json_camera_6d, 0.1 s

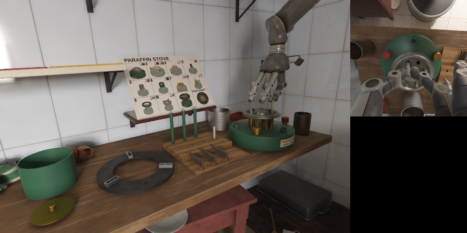R 413 -86 817, 4 97 25, -88 15 -46, 4, tips 0 -16 176, 30 108 170, 0 12 178, -30 96 176. Base. Camera 355, -6 -97 -25
{"arm": {"position": [0.413, -0.086, 0.817], "rotation": [0.481, 0.201, -0.853, -0.876, 0.154, -0.457], "gripper": 0.004, "thumb": [0.000, -0.016, 0.176], "index": [0.030, 0.108, 0.170], "middle": [0.000, 0.012, 0.178], "ring": [-0.030, 0.096, 0.176]}, "base": [0.000, 0.000, 0.000]}

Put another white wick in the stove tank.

{"arm": {"position": [0.413, -0.080, 0.819], "rotation": [0.481, 0.201, -0.853, -0.876, 0.153, -0.457], "gripper": 0.000, "thumb": [0.000, -0.006, 0.172], "index": [0.030, 0.108, 0.170], "middle": [0.000, -0.004, 0.171], "ring": [-0.030, 0.095, 0.176]}, "base": [0.000, 0.000, 0.000]}
